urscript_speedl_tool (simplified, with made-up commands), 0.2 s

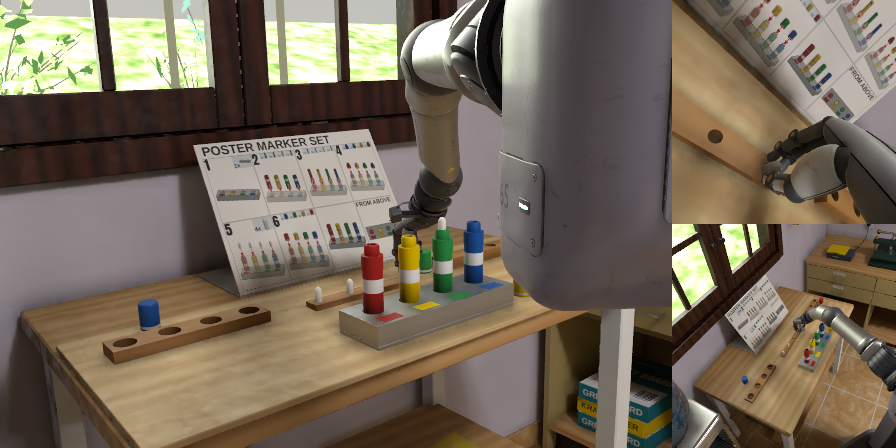R 115 328 1129, 0 100 0, -37 0 93, 8, tips 13 27 104, 20 48 106, 5 47 105, -9 34 56. Base. Camera 365, -1 21 98, 100 4 0

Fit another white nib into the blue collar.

speedl(in_tool([0.000, 0.000, 0.000, 0.00, 0.00, 0.00]), a=5)
rq_move(255)
set_thumb([0.000, 0.000, 0.000])
set_index([0.000, -0.006, 0.000])
set_middle([0.000, -0.007, 0.001])
set_ring([0.000, 0.000, 0.000])
set_base([0.000, 0.000, 0.00])
